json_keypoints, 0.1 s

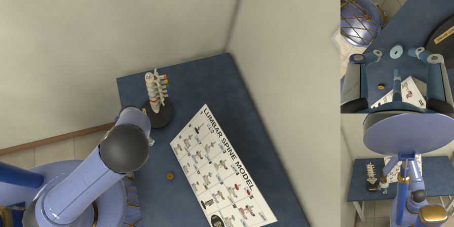R 317 256 49, 0 0 -100, 96 29 0, 56, tips 0 -36 147, 31 18 147, -31 18 147. Base. Camera 389 -92 1001, 8 41 -91, 97 -25 -3
{"arm": {"points": [317.1, 256.2, 169.2, 281.0, 245.5, 49.1, 353.9, 267.3, 49.4], "thumb": [0.0, -36.0, 146.9], "index": [31.4, 18.2, 146.6], "middle": [-30.9, 18.1, 146.9]}, "base": [0.0, 0.0, 0.000]}

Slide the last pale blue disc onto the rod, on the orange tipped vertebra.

{"arm": {"points": [318.0, 255.9, 163.0, 281.9, 245.8, 42.9, 354.9, 266.3, 43.1], "index": [31.5, 18.2, 146.6], "middle": [-31.0, 18.2, 146.9]}, "base": [0.1, 0.0, 0.000]}
